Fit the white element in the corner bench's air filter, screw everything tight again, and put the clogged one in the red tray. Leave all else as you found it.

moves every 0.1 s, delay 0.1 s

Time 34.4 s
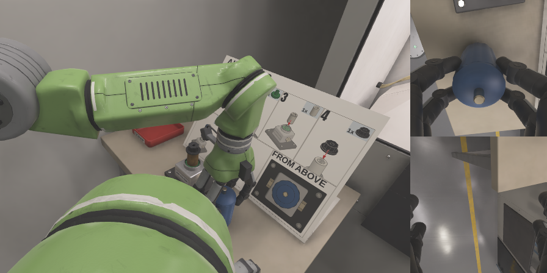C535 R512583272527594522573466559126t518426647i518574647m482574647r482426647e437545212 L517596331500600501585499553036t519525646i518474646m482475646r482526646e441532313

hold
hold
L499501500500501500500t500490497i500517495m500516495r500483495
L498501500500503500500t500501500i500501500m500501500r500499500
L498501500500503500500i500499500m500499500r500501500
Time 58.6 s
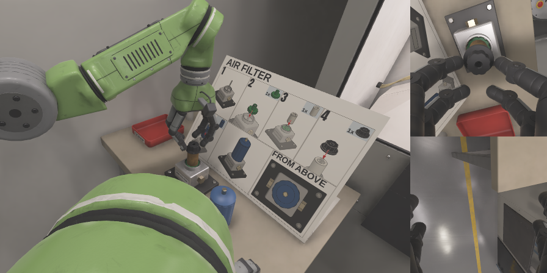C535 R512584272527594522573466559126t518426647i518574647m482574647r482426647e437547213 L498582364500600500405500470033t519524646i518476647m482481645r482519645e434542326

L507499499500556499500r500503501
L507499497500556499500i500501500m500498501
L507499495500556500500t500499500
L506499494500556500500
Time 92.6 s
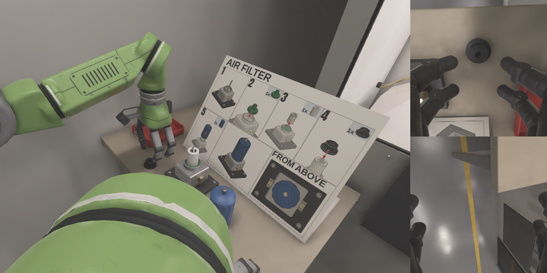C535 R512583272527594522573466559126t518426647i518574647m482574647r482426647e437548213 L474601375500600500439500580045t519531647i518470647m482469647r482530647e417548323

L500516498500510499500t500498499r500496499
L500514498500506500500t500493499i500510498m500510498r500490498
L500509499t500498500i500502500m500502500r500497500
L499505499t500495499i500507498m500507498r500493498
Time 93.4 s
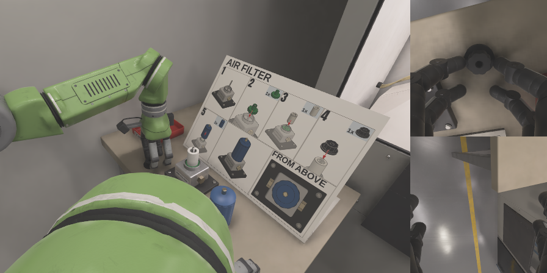C535 R512583272527594522573466559126t518426647i518574647m482574647r482426647e437548213 L474608374500600500453500588032t519524647i518477646m482477646r482523646e417549322

Lt500488500i500511500m500512500r500489500
Lt500495499i500506499m500506499r500494499
Lt500491496i500514495m500513495r500487495
Lt500486493i500523490m500518491r500481491
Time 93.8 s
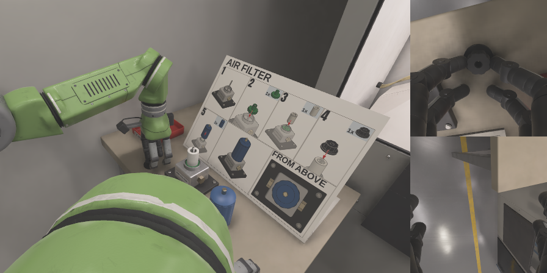C535 R512583272527594522573466559126t518426647i518574647m482574647r482426647e437548213 L474608374500600500453500588023t519519647i518480647m482483646r482517646e417549322

Lt500484493i500523490m500519491r500481491
Lt500483493i500524489m500514494r500486494
Lt500483493i500524490m500511496r500490496
L499496500500497500500
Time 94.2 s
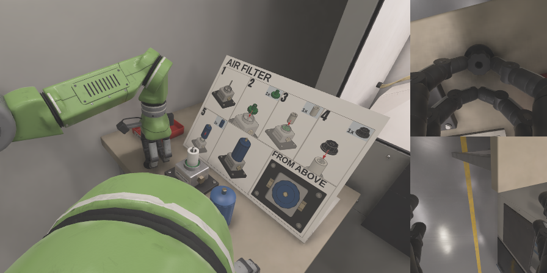C535 R512583272527594522573466559126t518426647i518574647m482574647r482426647e437548213 L474608374500600500453500588020t519518646i518482646m482494641r482505641e417549322

L499491501500492500500
L498482502501483500500
L497472502501474500500
L497464502500465500500
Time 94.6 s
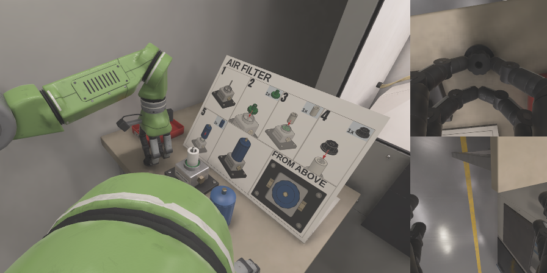C535 R512583272527594522573466559126t518426647i518574647m482574647r482426647e437548213 L474604375500600500442500581020t519518646i518482646m482494642r482506642e417549323

L499458502500456500500
L503458499500452500500
L509460495500450500500
L517466490499450500500
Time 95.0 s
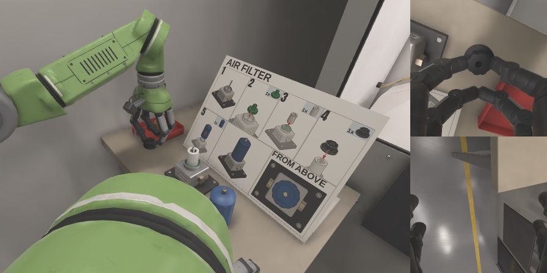C535 R512583272527594522573466559126t518426647i518574647m482574647r482426647e437548213 L474588375500600501406500535020t519518646i518482646m482494642r482506642e419545324

L524473485499451500500
L528482481499455500500
L529489480500459500500
L527493481500463500500
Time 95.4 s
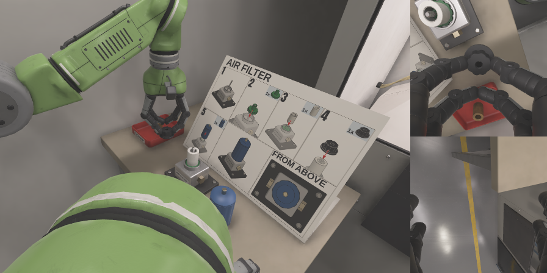C535 R512583272527594521573466559126t518426647i518574647m482574647r482426647e437548213 L483577370500600500406500466020t519518646i518482646m482494642r482506642e426541326

L522497483500466500500
L516500487500471500500
L510503490500475499500
L506504493500481499500
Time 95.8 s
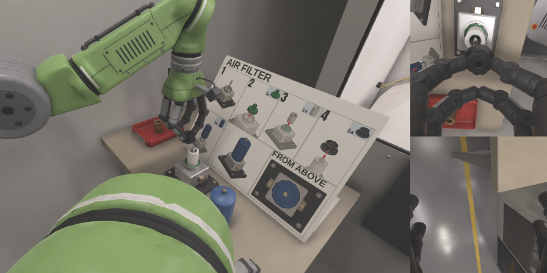C535 R512584272527594522573466559126t518426647i518574647m482574647r482426647e437548213 L494576364499600500434500425020t519518646i518482646m482494642r482506642e433541326

L502505496500487499500
L500503498500493499500
hold
L499499499
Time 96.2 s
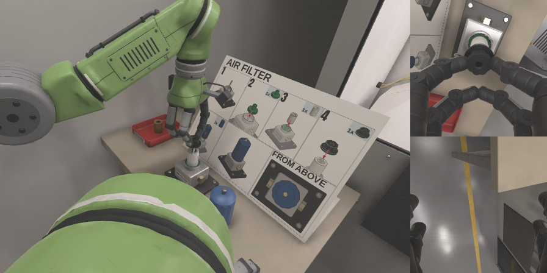C535 R512583272527594522573466559126t518426647i518574647m482574647r482426647e437548213 L495578362500600500452500413020t519518646i518482646m482494642r482506642e433543325

L499499499500500500500
hold
L499500499
L499501499
L499502499
L499503499500499500500e500499499
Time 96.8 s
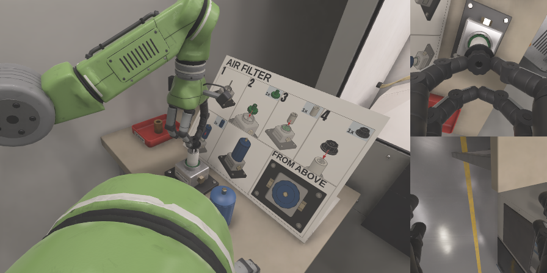C535 R512583272527594522573466559126t518426647i518574647m482574647r482426647e437548213 L495578362500600500452500412020t519518646i518482646m482494642r482506642e433544325

L499504499e500499499
L499505499e500501499
L499505499
L499504499
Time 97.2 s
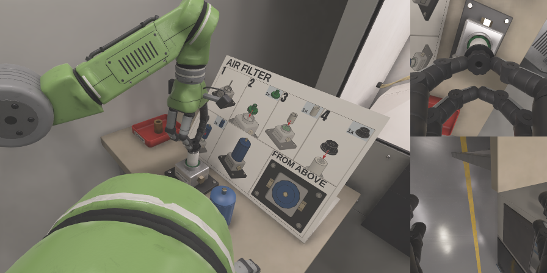C535 R512584272527594522573466559126t518426647i518574647m482574647r482426647e437547213 L496580361500600500453500412020t519518646i518482646m482494642r482506642e433544325

L499503500
hold
L499501499
hold
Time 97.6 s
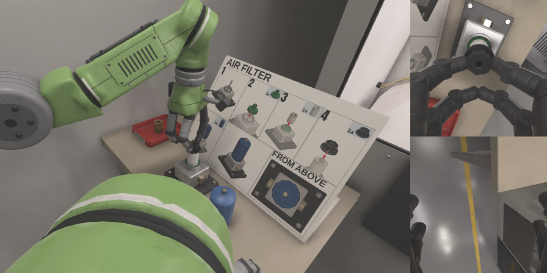C535 R512583272527594522573466559126t518426647i518574647m482574647r482426647e437547213 L496582361500600500453500412020t519518646i518482646m482494642r482506642e433545325

hold
L499501500500506500500
L500501501500513500500
L501501503500524501500
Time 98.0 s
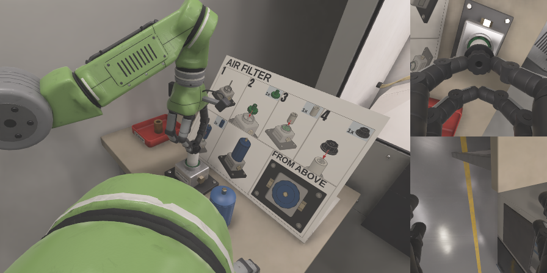C535 R512583272527594522573466559126t518426647i518574647m482574647r482426647e437548213 L496582362501600500448501415020t519518646i518482646m482494642r482506642e433545325

L503501503500534501500
L505501504500546500500
L507501503500554500500
L508501502500558501500
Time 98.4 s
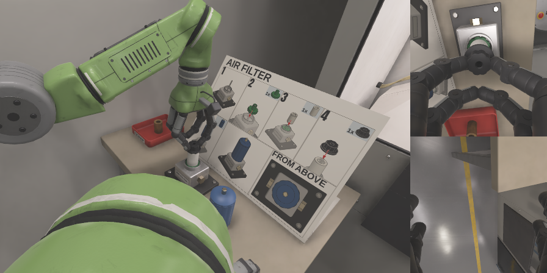C535 R512583272527594522573466559126t518426647i518574647m482574647r482426647e437548213 L498582363501600500411501454020t519518646i518482646m482494642r482506642e434543326

L508501500500559501500
L508501498500559500500
L508501496500559500500
L507501494500559500500
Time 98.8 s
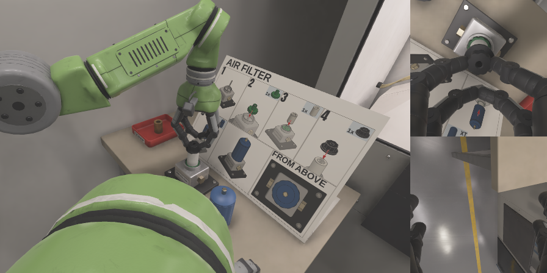C535 R512583272527594522573466559126t518426647i518574647m482574647r482426647e437548213 L501582364500600500407500536020t519518646i518482646m482494642r482506642e436539327

L505501493500559500500
L504501492501559500500
L502501491501559500500
L500501490500559500500
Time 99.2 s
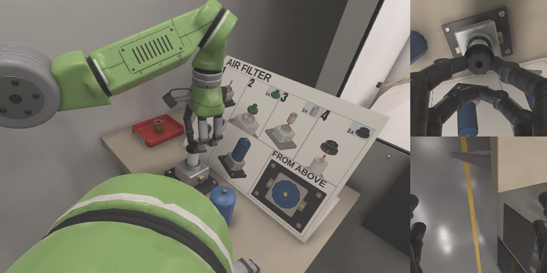C535 R512583272527594522573466559126t518426647i518574647m482574647r482426647e437548213 L504582361500600500467500594020t519518646i518482646m482494642r482506642e437536326

L498501490500559500500
L496501491500559500500
L494501492500559500500
L493501493500559500500
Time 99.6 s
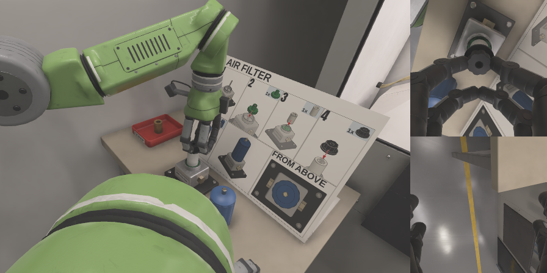C535 R512583272527594522573466559126t518426647i518574647m482574647r482426647e437548213 L504582357500600500549500587020t519518646i518482646m482494642r482506642e436534323

L491501494500559500500
L490501496500559500500t499483494i501524490r500489495
L490501498500558500500
L490501500500558500500
